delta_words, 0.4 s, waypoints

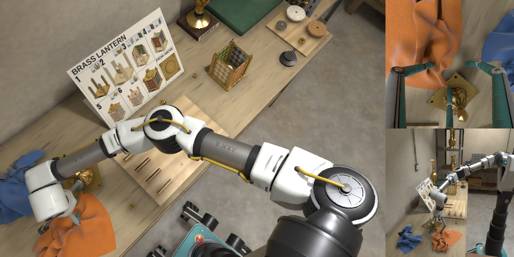R -350 1007 102, -17 98 11, -56 -19 81, 91, tips 0 -50 199, 45 26 200, -46 26 199. Base. Camera 1808, 8 93 37, 100 -9 0

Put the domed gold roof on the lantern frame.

R left 3 down 16 away 8 tipaway 1 tipleft 1 open 31t500474500i506503500m486512499 B500500500
